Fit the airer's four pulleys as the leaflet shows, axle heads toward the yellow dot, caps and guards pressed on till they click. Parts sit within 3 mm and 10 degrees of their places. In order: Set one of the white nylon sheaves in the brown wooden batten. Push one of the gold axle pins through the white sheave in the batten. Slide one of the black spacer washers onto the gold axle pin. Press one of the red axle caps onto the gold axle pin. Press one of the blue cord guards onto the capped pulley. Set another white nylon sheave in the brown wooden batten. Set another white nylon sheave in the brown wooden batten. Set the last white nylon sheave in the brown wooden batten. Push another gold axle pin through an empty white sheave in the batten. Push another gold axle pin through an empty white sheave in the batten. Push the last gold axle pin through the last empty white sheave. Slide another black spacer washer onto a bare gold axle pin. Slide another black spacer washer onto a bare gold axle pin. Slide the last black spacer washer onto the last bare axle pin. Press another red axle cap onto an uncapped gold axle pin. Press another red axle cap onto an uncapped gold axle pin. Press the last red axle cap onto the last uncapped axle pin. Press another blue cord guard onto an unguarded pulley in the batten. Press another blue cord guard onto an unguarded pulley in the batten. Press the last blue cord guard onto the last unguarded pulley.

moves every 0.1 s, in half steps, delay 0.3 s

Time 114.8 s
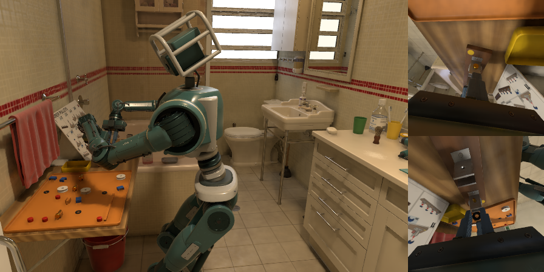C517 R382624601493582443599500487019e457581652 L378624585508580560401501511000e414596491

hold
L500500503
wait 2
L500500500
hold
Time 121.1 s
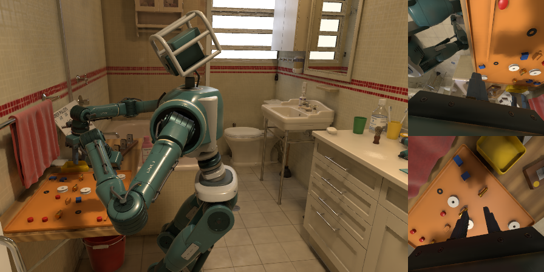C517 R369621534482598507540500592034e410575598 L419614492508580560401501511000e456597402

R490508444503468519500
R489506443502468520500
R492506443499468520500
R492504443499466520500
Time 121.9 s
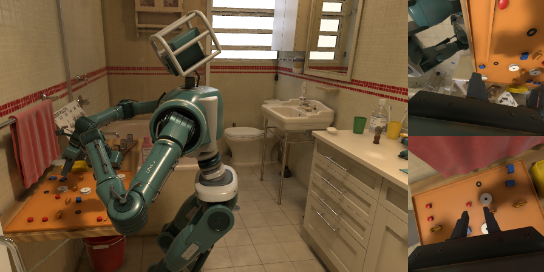C517 R365623511454589496492500600034e408574585 L419614492508580560401501511000e456597402

R489508443493468519500
R489508443492468518500
R489506443492468518500
R489508443491466516500
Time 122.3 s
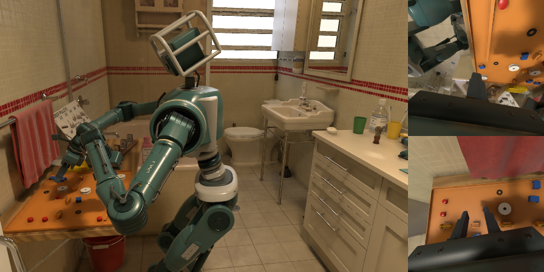C517 R362624498445581481468501595034e408575581 L419614492508580560401501511000e456597402

R489510443489466515500
R490512444488468516500
R490514444488468516500
R488522441486468515500
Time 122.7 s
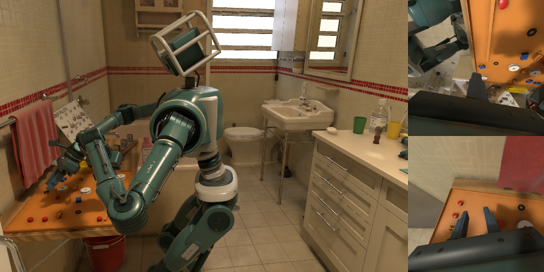C517 R359626486442572462446501584034e409578578 L419614492508580560401501511000e456597402

R485528441487472512500
R491520463491482508500
R496506487
hold
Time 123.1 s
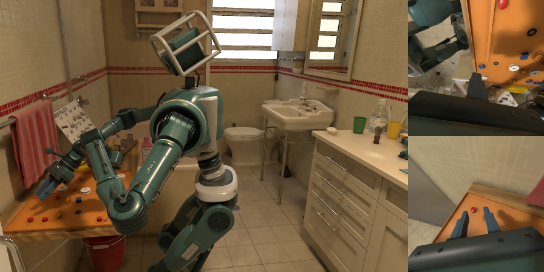C517 R356630474446561443428501569034e410583575 L419614492508580560401501511000e456597402

hold
R490520482497498500500
R479540468497494500500
R479538471
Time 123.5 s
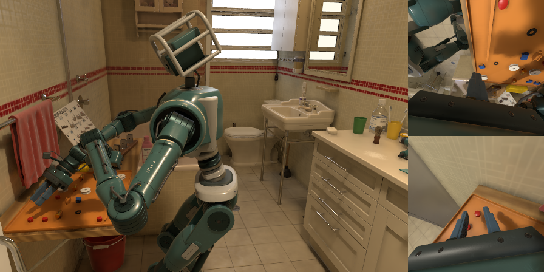C517 R355632470447559438424500565034e411585572 L419614492508580560401501511000e456597402

R485522484
R493512495
R496506498
hold
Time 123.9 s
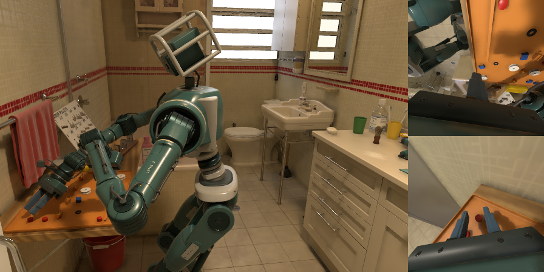C517 R352638465449558436422501563034e413587564 L419614492508580560401501511000e456597402

hold
hold
R500510500
R500520500
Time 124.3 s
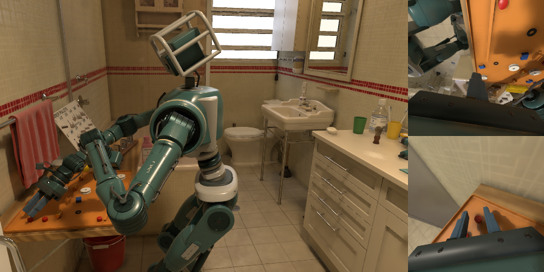C517 R351639465449558436423501563034e414588562 L419614492508580560401501511000e456597402

R501524499
R501522499500500503500
R500514500
hold
hold
